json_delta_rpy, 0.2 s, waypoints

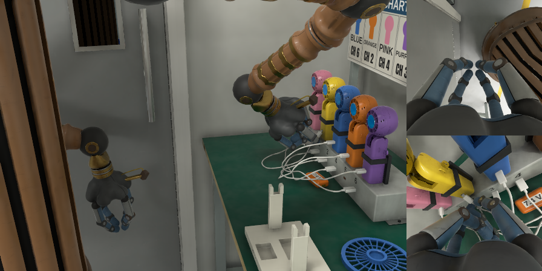R 737 20 885, 74 -19 -64, -62 16 -77, 0, tips 0 35 115, 11 0 180, -1 -7 140, -11 1 180. L 205 281 670, 16 0 -99, 34 -94 6, 16, tips 0 18 179, 18 0 178, 0 -18 179, -17 0 178. Base. Camera -193 -755 1386, 52 76 -38, 81 -58 -4

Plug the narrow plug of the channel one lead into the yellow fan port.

{"right": {"position": {"x": 0.3, "y": -0.2, "z": 0.1}, "thumb": {"thumb_x": 0.0, "thumb_y": -1.0, "thumb_z": 5.0}, "index": {"index_x": -7.0, "index_y": -1.0, "index_z": -3.0}, "middle": {"middle_x": 1.0, "middle_y": -6.4, "middle_z": -9.7}, "ring": {"ring_x": 7.0, "ring_y": -2.0, "ring_z": -2.0}}, "left": {"position": {"x": -0.1, "y": 0.0, "z": 0.0}, "rotation": {"roll": 0.1, "pitch": 0.0, "yaw": 0.0}, "thumb": {"thumb_x": 0.0, "thumb_y": -0.1, "thumb_z": -0.1}, "index": {"index_x": 0.3, "index_y": 0.0, "index_z": 0.2}, "middle": {"middle_x": 0.0, "middle_y": 0.2, "middle_z": -0.3}, "ring": {"ring_x": -0.3, "ring_y": 0.0, "ring_z": 0.1}}, "base": {"forward": 0.1, "left": -0.1, "turn_left": 0.0}}
